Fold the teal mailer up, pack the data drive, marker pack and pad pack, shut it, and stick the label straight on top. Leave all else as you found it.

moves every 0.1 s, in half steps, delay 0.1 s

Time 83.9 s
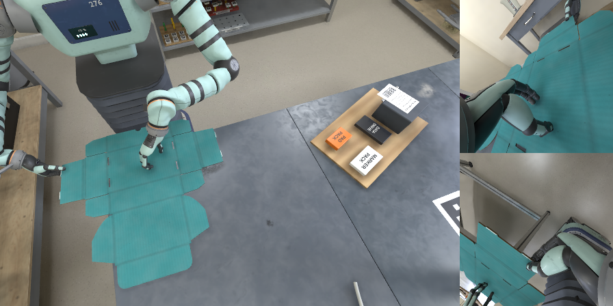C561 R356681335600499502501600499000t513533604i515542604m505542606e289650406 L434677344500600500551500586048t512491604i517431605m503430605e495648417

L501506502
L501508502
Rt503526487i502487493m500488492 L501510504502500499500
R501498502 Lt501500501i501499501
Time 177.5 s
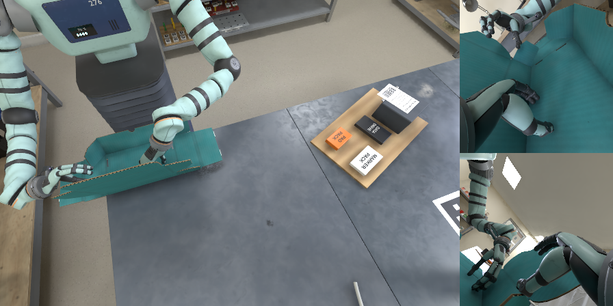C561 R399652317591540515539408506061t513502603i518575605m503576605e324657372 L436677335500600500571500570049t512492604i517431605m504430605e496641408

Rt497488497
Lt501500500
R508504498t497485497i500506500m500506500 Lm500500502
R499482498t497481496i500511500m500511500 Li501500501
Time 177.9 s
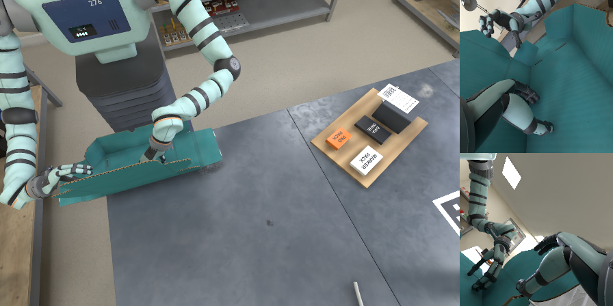C561 R399652317591540515539408506063t513500603i518575605m503576605e324657372 L436677335500600500571500570048t512491605i517432605m504430605e496641408

R489468497501500496500t498481495m500513500 Li501499501
R473478499500504500500t500494500i500508499 Lt500499500
R457494501499508502500t502504503 L503520505
R442500501499510504500t502508504 Li500498500
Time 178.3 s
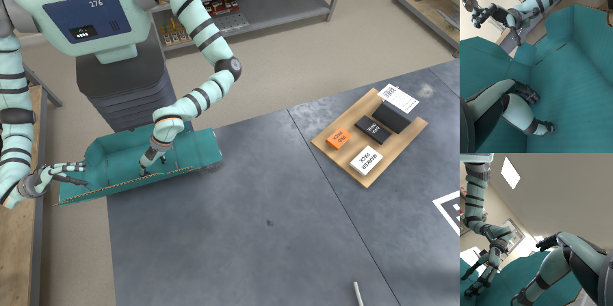C561 R396648317591540513540408506081t511481599i518587605m503588605e320656373 L436677335499600500571501570048t513492605i518432606m504430605e496641408

R432504500500512506500 Lt500499500
R424506502500512506500 Lm499500501
R422510504500510506500 Lt500498500i501497500
R427512505500510506500
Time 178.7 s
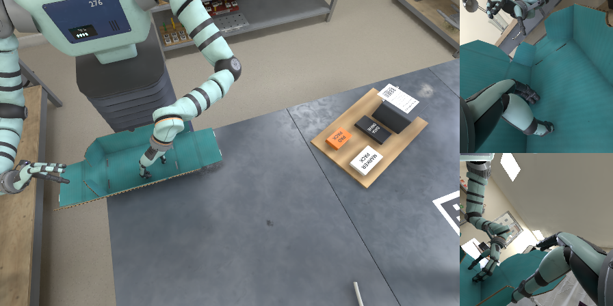C561 R381649316590544505544410503081t513489603i518587605m503589605e310656379 L436677335499600500571501570048t513492605i517432605m504430605e496641408

R432516508500512506500 Lt500498500
R437524513501512504500 Li501497500
R440534516501510504500
R440548516501510504500e494508541 Li501497500m499500502
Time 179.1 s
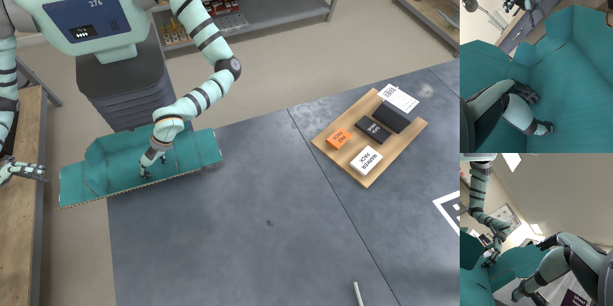C561 R365653318588548497548412498081t513489603i518587605m503590605e302655387 L436677335499600500571500570048t513491604i518431605m504430605e496641408

R443558518501510504500
R447568518501510504500
R453572517501512504500
R460574515502512506500 Lt500497500
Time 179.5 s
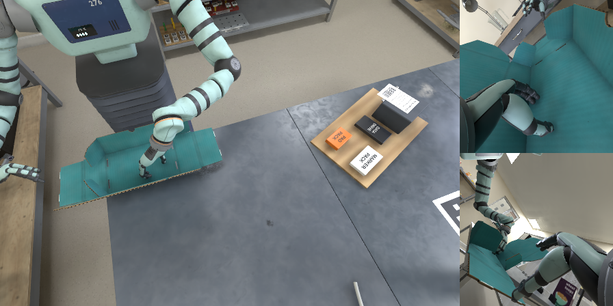C561 R352666322586550490550413494081t513489603i518587605m503590605e300656396 L436677335499600500571500570049t512492604i518430605m503430605e496641408

R471572514502510506500
R482566509499508504500 Li500499500
R491566506499506504500e534518497 Li499499500m499500502
R500572506501504504500
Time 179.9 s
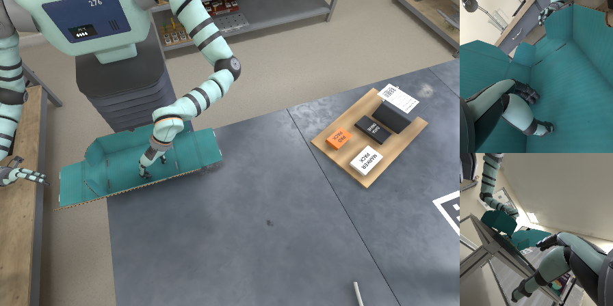C561 R344682325584552483551415490081t513489603i518587605m503590605e302658399 L436677335500600500571500570049t512492604i518429605m503430605e496641408

R508568506
R514548507 Lt501496500
R523528502 Li499500500
R542510495 Li500501500
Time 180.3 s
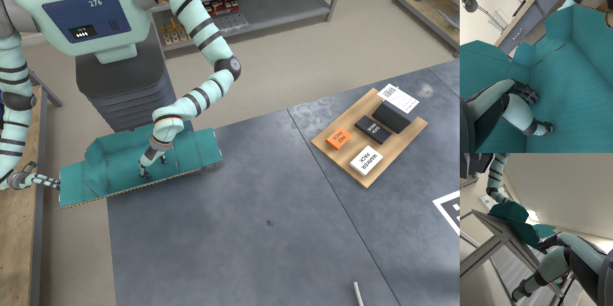C561 R345697326583553482552415489081t513489603i518587605m503590605e309661396 L436677335499600500571500570049t512492604i518429605m503431605e496641408

R549500491
R529498494 Lm500499502
hold
Lt501495500
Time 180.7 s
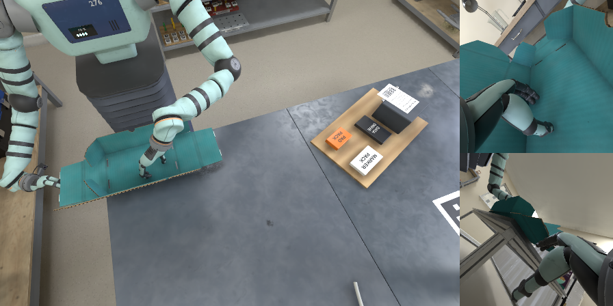C561 R353698325583553482552415489081t513489603i518587605m503590605e314662395 L436677335499600500571501570049t512492604i518429605m503430605e496641408

hold
R500492500 Li500502500
R500480500
R500472500502498499500
R498468501502498501500
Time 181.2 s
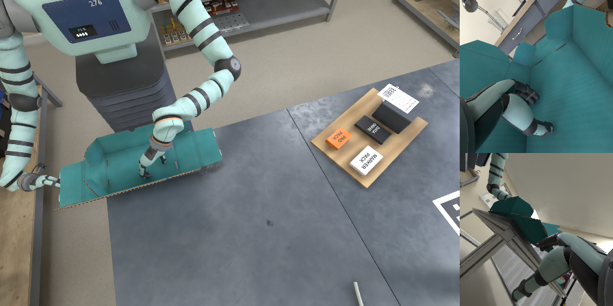C561 R353697325582554482552416489081t513489603i518587605m503590605e313662397 L436677335499600500571500570049t513492604i518430605m503430605e496641408

R498466501502498501500 Lt501494500
R501464502504498501500 Li500502500
R503464503505500503500
R503462505505500503500
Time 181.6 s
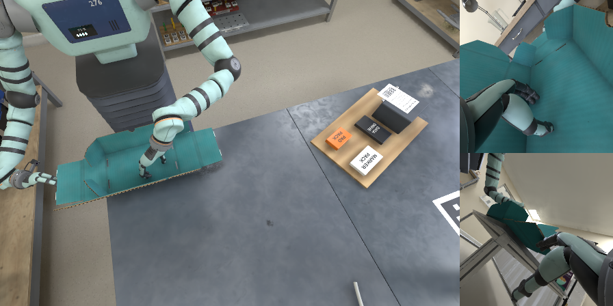C561 R353689325582555484554417487081t513489603i518587605m503589605e310662399 L436677335499600500571500570049t513492604i518430605m503430605e496641408

R505460505505500503500
R508460506505500505500 Li500502500
R511460510505498505500
R511460511507498504500m501501499
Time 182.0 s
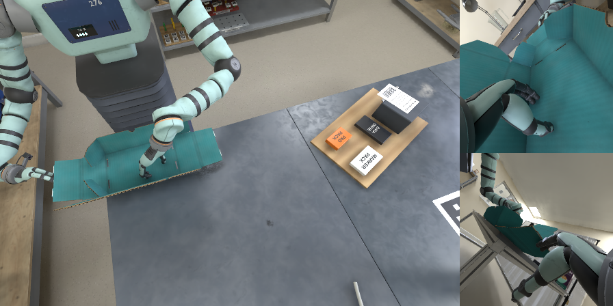C561 R353681326580559486557419484081t513489603i518587605m503589606e307661403 L436677335499600500571500570049t513492604i518430605m503430605e496641408

R513460511507500504500 Lt501493500
R516460514508502506500
R519460516510500506500i500503499m500501500e492496515
R521462515510500506500i501504499 Li500503500
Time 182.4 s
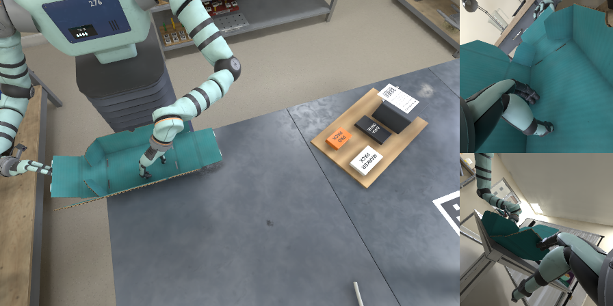C561 R356673329577563490560423479081t513489603i517587605m504590605e303659407 L436677335499600500571500570049t513492604i518430605m503430605e496641408

R523462515508500506500
R525464516510500506500i501504498
R526468518510500506500 Lm499499502
R527470517509500504500
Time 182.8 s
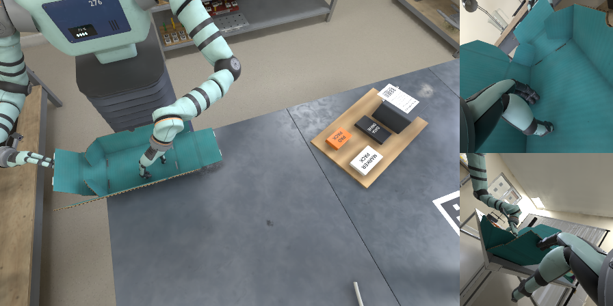C561 R360665333573568495564428473081t513489603i517588605m504590605e301658409 L436677335500600500571500570048t513491604i518431605m503430605e496641408

R527472517509502504500i501505498
R527476517509502504500
R527478516507500504500i502506498 Li500501501
R527482516507500502500 Lt502493501
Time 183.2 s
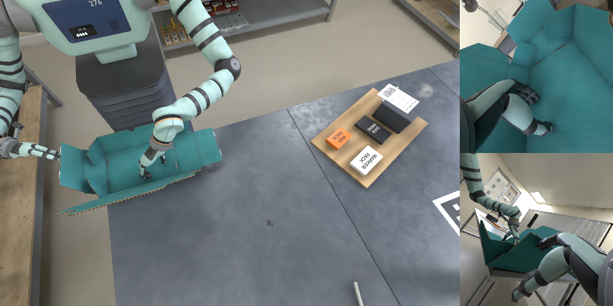C561 R366659337571571499566433467081t513489603i517588605m504590605e298657410 L436677335500600500571500570048t512491604i518431605m503430605e496641408

R527484516507502502500
R526484514507502502500
R528486513506502500500 Lm500499502
R528488513506502500500i501500500 Li501501500
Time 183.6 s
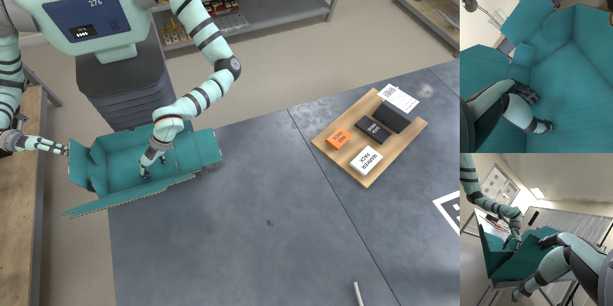C561 R372656340569572502567437462081t513489603i518592603m504590605e298656410 L436677335499600500571500570046t513489605i518431606m503430606e496641408

R523492510507502502500i500499500 Lt502496499
R514494505 Li501500499m500499501
Lt501497499i500500499
Ri500499501
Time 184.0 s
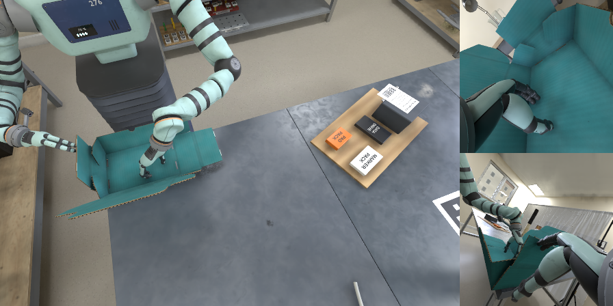C561 R376654343569573504567439458081t513489603i518591603m504590605e298656410 L436677335499600500571500570046t513489605i518431606m504430606e496641408

hold
Ri500498501 Lt501498500
Ri500498501
Ri500498501 Lm499499502
Li500499500
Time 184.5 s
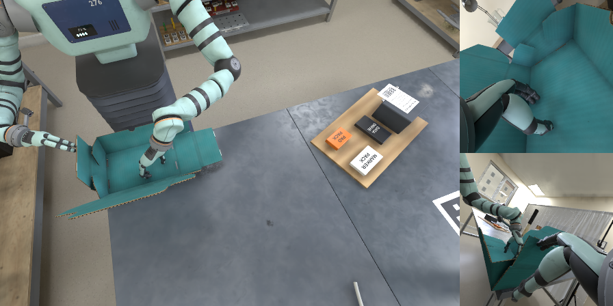C561 R376654343569573504567439459081t513489603i518590604m504590605e298656410 L436677335500600500571500570046t513489604i518431605m504430605e496641408

R504500501 Lt500499500
R510498506e509506504
R513498509502500499500i500499500 Li499499500
R515498510504500501500 Lt501499500
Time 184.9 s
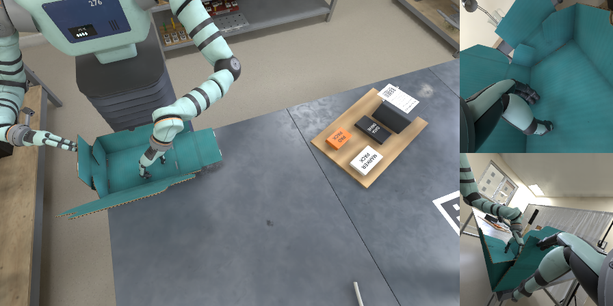C561 R377654343569573504567439459081t513489603i518589604m504590605e299657411 L436677335500600500571500570046t513490604i518431605m503430605e496641408

R518496512504502501500 Lt501500500
R520496511502502501500
R522496511502502501500 Lm500498502
R522496511505502503500i501501500
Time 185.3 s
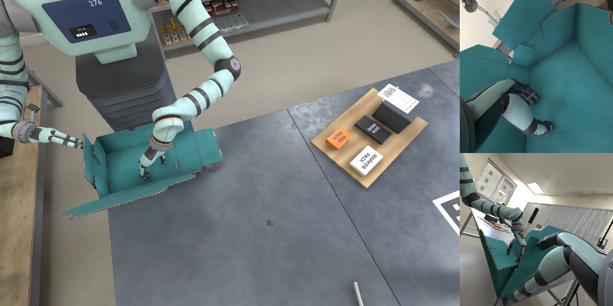C561 R381654346568573505567440456081t513489603i517588604m504590605e300658412 L436677335499600500571500570047t513490604i517431605m503431605e496641408

R522498511505502503500 Lt500500501i500499501
R522498511505502503500 Lt500501501
R522498511505502503500i501500499
R519500509503502503500 Li501499500
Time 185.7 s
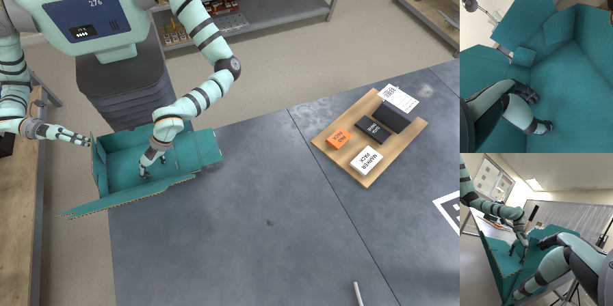C561 R385654348567574506567443452081t513489603i518589604m504590605e302659412 L436677335499600500571500570046t513490605i517431606m503431605e496641408

R517502508503502503500 Lt500502500
R517506508505502503500i501498500
R514504507503502503500i500496501
R509502504i500494502 Lt500503500
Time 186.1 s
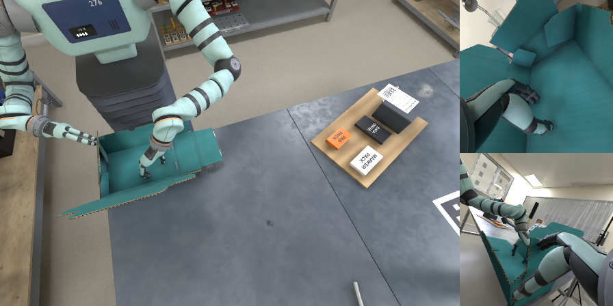C561 R388655350566575507567446449081t513489603i518589603m504590605e303660412 L436677335500600500571500570047t513490605i518431606m504431605e496641408

R504500501i500492503
Ri500491503
Ri500491502 Lm499497502
Ri500492502
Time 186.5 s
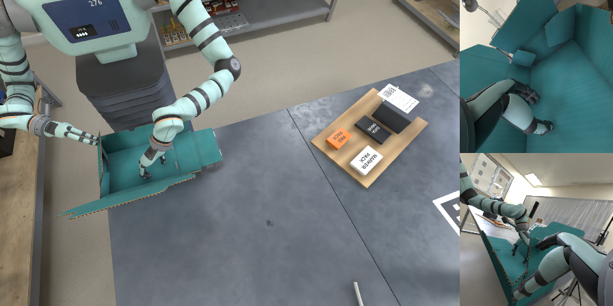C561 R389655351565575507567446449081t513489603i517583606m504590605e304660412 L436677335499600500571500570047t513490605i518431605m504431605e496641408

Ri500493501 Lt499504500
Ri500494501
Ri500497500
R504500501502500501500i500497501
R507504504503502503500
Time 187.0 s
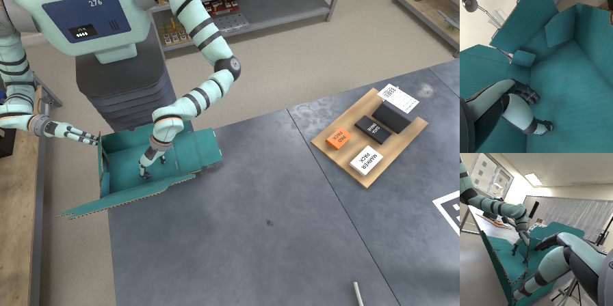C561 R389655351565575507567446449081t513489603i517577607m504590605e304660412 L436677335499600500571500570047t513490605i518431605m503431605e496641408

R510506506505502505500i501499500
R510508506505502505500i501501499e512506505 Lt500505500m500496502
R510510506505502505500i501502499
R507512504505502505500
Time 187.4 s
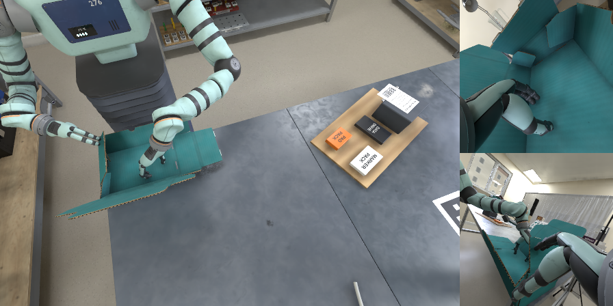C561 R390657352564577508568450446081t513489603i518578606m504590605e306661413 L436677335499600500571500570047t513490605i518431605m503431605e496641408

R507512502505502505500 Lt499505500
R506512500506500507500
R504510501i499497501
R502506499501500504500i498496501 Li500499499
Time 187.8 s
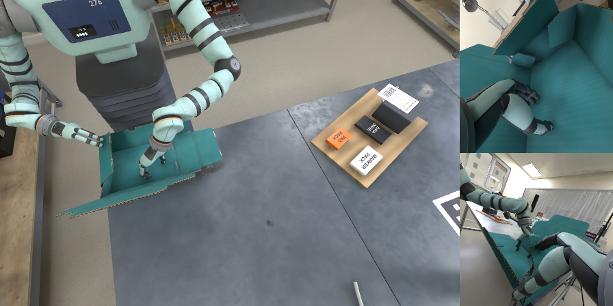C561 R391659352561578511569454444081t513489603i519582606m504590605e307661413 L436677335499600500571500570047t513490605i518430605m503431605e496641408

Ri498495501 Lt499506499m499495501
Ri498494501
Lt499506500
Ri498494501 Li500501501
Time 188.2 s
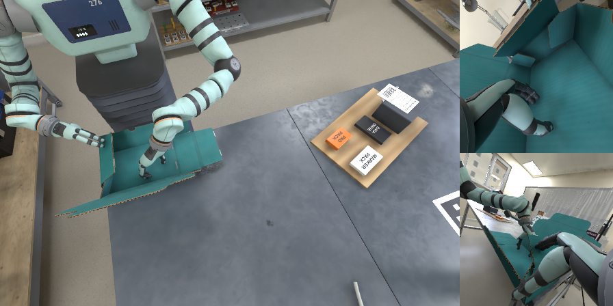C561 R391660352561579511569455443081t513489603i518582606m504590605e306661413 L436677335500600500571500570048t513491604i518430605m503430604e496641408

L505520505
Ri499494501 Lm500495502
Lt500506500m500496502
R504502499502502499500t500501500i500500501m500499500
R504504501504504493500t500506502i500501501m500497501 Lm500496502
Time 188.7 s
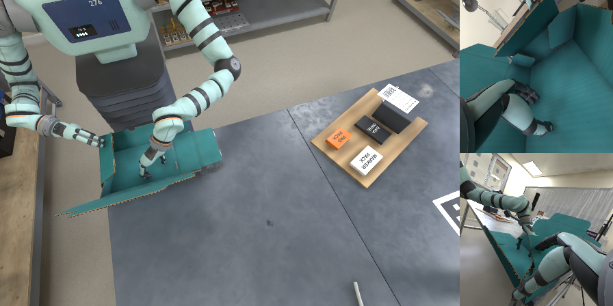C561 R391660352561579511569455443081t513489603i517581606m504590605e306661413 L436677335499600500571500570048t512491604i518430605m503430605e496641408

R506504500505506486500t500503501i501506499 Lt500506500
R508504500506508484500i501506498m500497500 Li500502500
R508504500506510484500i501507498
R506504500506510484500i500505498
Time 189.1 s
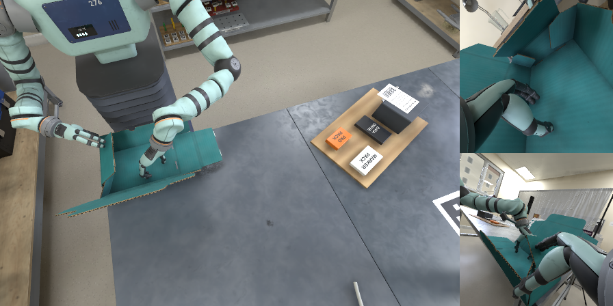C561 R392660353568572511562450439081t513493604i518584606m504588605e309662418 L436677335499600500571501570049t512491604i518430605m503430605e496641409

R506504500505508486500i500505498
Ri500501500 Lt500505501m501496503
R504500499502500499500m499499501
hold
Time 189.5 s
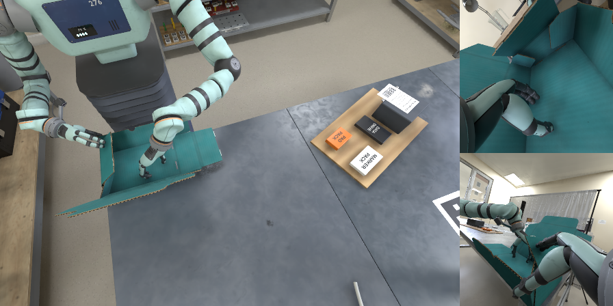C561 R393661353576565508553447434081t513492604i518586605m504587605e312662424 L436677335499600500571501570049t513491604i518430605m503430605e496641408

Ri500499500 Lm500495502
Ri500499500 Li500499500
R503502497498498501500t500506500i500495500m499494500
R506502492491494496500i500494500m500489500e504504493
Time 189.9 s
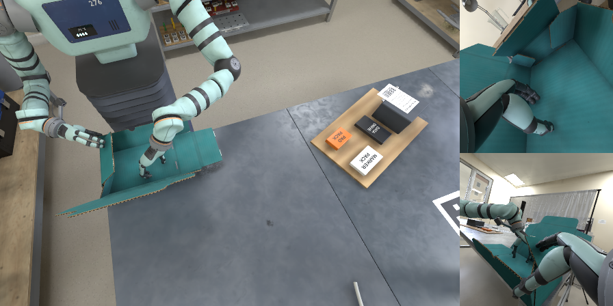C561 R393661353576565508553446434081t513493604i518586605m504587605e312662423 L436677335500600500571500570048t513491605i518431605m503430605e496641408

R508502490486490495500t500505500i500494500
R507502488484490494500t499499500i500495500m500494500 Lt500506499
R507502488484490494500i500496500m500494500
R507502488484490494500t498509501m500498500
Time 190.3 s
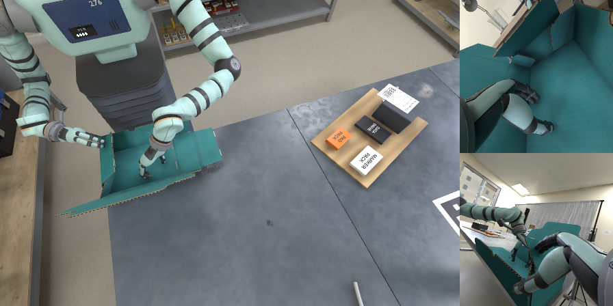C561 R394661351578562506554437444073t515494604i518578605m504579605e312663421 L436677335500600500571500570048t513491605i518431605m503430605e496641408

R508500490488492495500t499522502i500491501m500496501
R506500492t499533500i500485500m500494500 Lt500501500
Rt499532499i499484500m500493501
Rt499528497i499486499m500492500 Lt500499500
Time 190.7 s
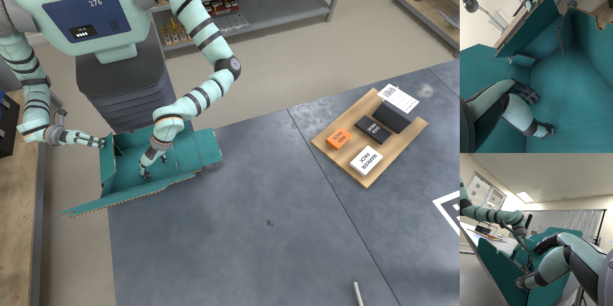C561 R394661350580560506554432451055t516505605i518570606m504575605e312663419 L436677335499600499571501570052t513495604i518430605m503430605e496642409

Rt498520497i500491499m500493500
Rt498512498i500496499 Lt500498500m501496502
Rt496505499i500500499m500498500 Lt500498500i500501500m501497502
Rt496502499i500503500m500499500 Lt500497500
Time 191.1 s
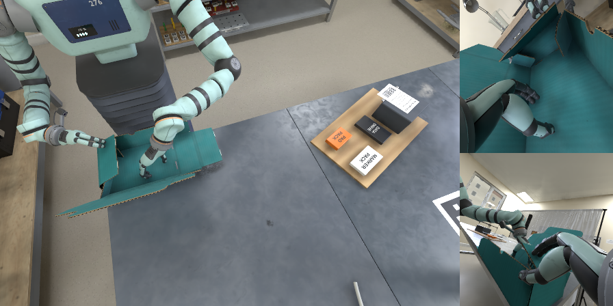C561 R395661350580560506554432451041t517513605i517562605m503570605e312663419 L436677335499600499571501570052t513494604i518430605m503429605e496642409

Rt496500499i500504500m501500500
Rt497499499i501505500m500501500 Lt500496500
R501500496t497499500 Li500502500m501498502
R497498497t497499500i500503500 Lt500495500
R495498497t497499500m500501501
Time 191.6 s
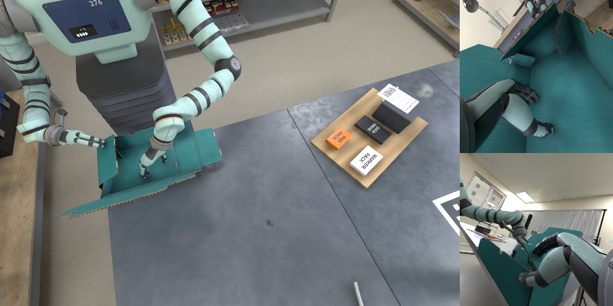C561 R395661350580560506554432451047t516510604i518567605m504570604e312663419 L436677335499600499571501570052t513494604i518429605m504429605e496642409

R497500497 Lt499494500m500499502
R497500497 Lt499493501
R495500495t498500500i500501500
R495498495 Lt499492501i499503501m500500503
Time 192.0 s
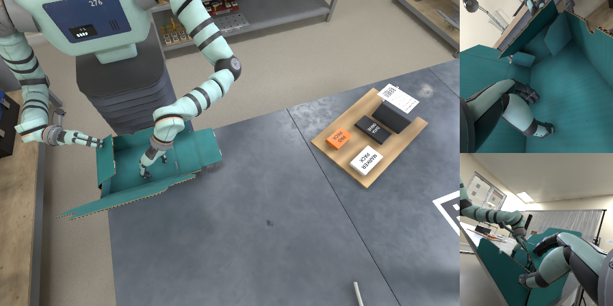C561 R393661349580560506554432451050t514508604i517569605m504572605e311663419 L436677335499600499571501570052t513494604i518430605m503429605e496642409

R497498497m499500500 Li499502500
Rt499500500
L502522501t500493500m501500502
Rm500498500 Lt500492499i500499500m501501502
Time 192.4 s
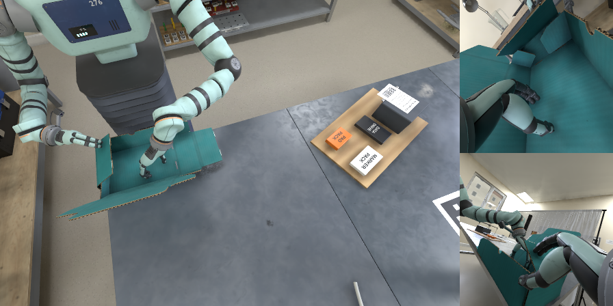C561 R392660349580560506554432451051t513508605i517570605m504573605e311663419 L436677335500600500571501570049t512492605i517432605m503429606e496641409

Rt500496500i500505500m500502500 Li501498500
hold
Lm500501501
R501500498
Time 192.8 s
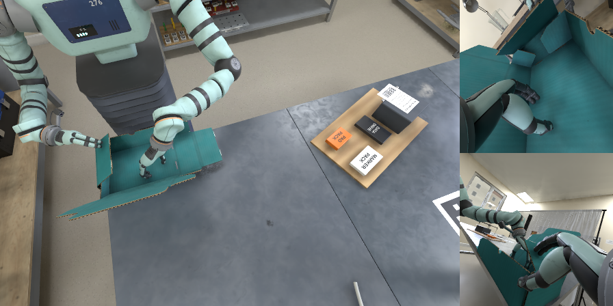C561 R392660349580560506554432451057t513505605i517574605m504574605e311663419 L436677335499600499571501570046t513489605i518431605m504430606e496641408

Rt500499500i500502500m499502500
R503502497502502499500m499502501 Lt500496500
R502498499500500500500
Lm500501502
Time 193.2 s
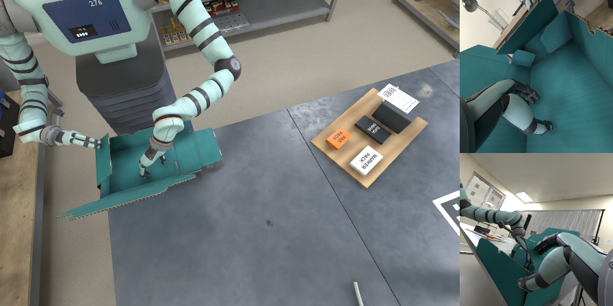C561 R392661349580559505554432450060t513503605i518576605m503576605e311663419 L436677335500600500571500570047t512489604i518431605m504430605e496641408

Lt500497500
Lm500502502
Rm501499500
L502498499500500500500t501497500
L505484505504498499500t501498500
L508464512t500502500
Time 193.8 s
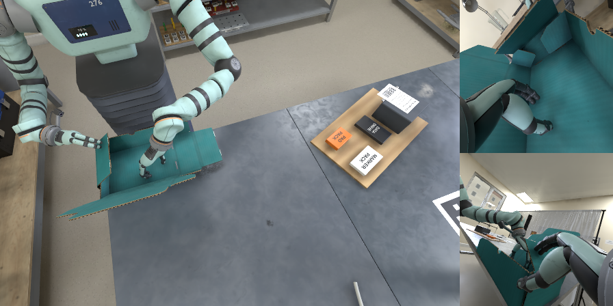C561 R392660349580560505554432451061t513503605i518576605m503577605e311663419 L436677335500600499571501570045t513488604i518431605m504431606e496641408

Rm500498500 L509446516502498499500t500503500m500499499
R499498504 L510442516t500503500m500499498
L513442511502492499500t500502500
L520442505502484499500
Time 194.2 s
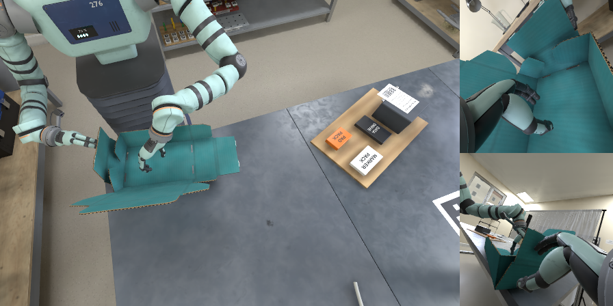C561 R392660349580560506554432451060t513503605i518576605m504575605e311663419 L438667337500600501570499571046t513490604i518431605m504431606e501636408

L529440498500480500500
L538436494500478500500
L545436490500476500500
L549436483500476500500e519464495
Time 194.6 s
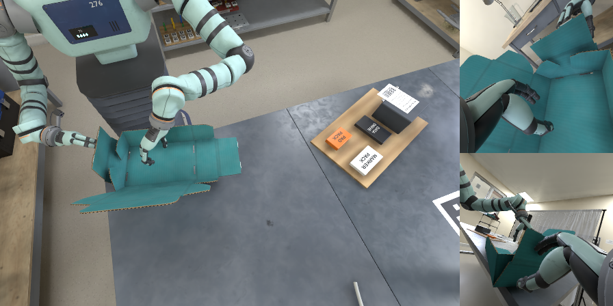C561 R392660349580560506554432451060t513503605i517576605m504575605e311662419 L445654337500600502559499581047t513491604i518431605m504431605e507628407

L551440474500476500500
L549448466500476500500
L545456459500476500500
L543462451500476500500
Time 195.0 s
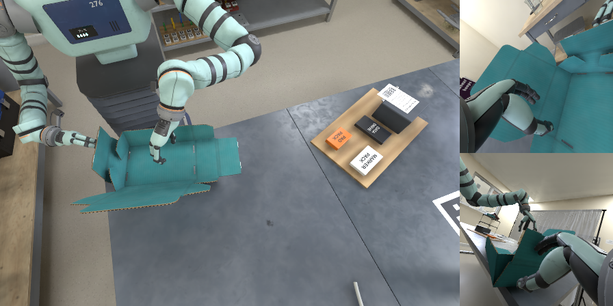C561 R392660349580560506554432451060t513503605i517576605m504575605e311662419 L456641331499600502543499590047t513491604i518431605m504431605e511620405

L542468441500476500500
L546472434499478498500
L542476439499478498500
L532482450498478499500
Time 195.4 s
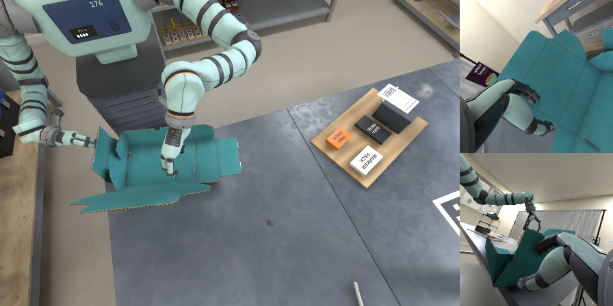C561 R392661349580560506554432451060t513503605i517576605m504575605e311662419 L466634318499600502525498597047t513491604i518431605m504431605e509613399

L520496466498484499500
L510512483498490499500
L504534493
L499556498
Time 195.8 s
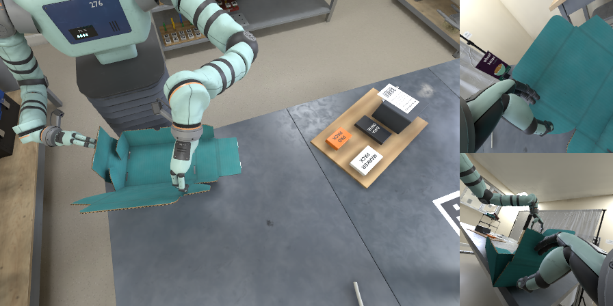C561 R392661349580560506554432451060t513503605i517576605m504575605e311662419 L471633310499600502513498599047t513491604i518431605m504431605e506611395

L501546502
L501518502500500500500
hold
hold
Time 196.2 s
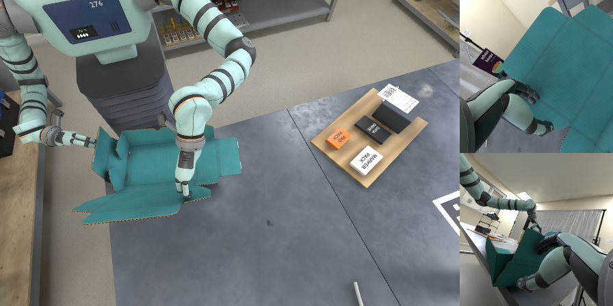C561 R392661349580560506554432451060t513503605i517576605m504575605e310662419 L472642309499600502513498599047t513491604i518431605m504431605e505616396

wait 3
L499496502
L497496503
hold
hold
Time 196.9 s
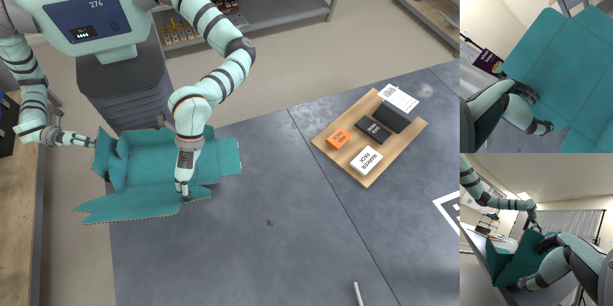C561 R392661349580560506554432451060t513503605i517576605m504575605e311662419 L471642309499600502513498599047t513491604i518431605m504431605e505616396

R477488500t500501500i500498500m500499500 L514496505498504501500
R456478497t500505500i500494500m500495500 L527496507494510502500
R458476499i500494500 L532496510494512502500
R471474500501500502500t500505500i500495500m500495500 L532498510495510503500
